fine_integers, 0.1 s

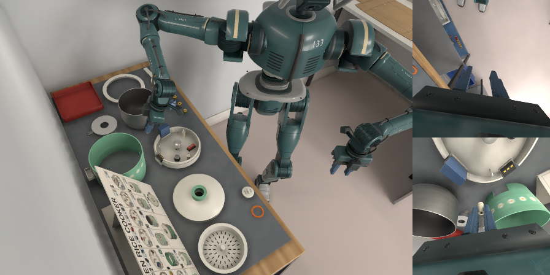R 284 -512 127, 11 -36 -93, 95 30 0, 13. L 416 202 142, 0 0 -100, 0 100 0, 40. Base. Camera 1009 -275 1046, -61 -1 -79, -7 100 5
28412,-51247,12696,16642,22627,-3265,1255,41557,20239,14247,-27,31395,10,4037,0,0,0

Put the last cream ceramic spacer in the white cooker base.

30490,-47299,10986,17038,22465,-3264,0,41551,20232,14258,-26,31375,6,4037,1,2,1
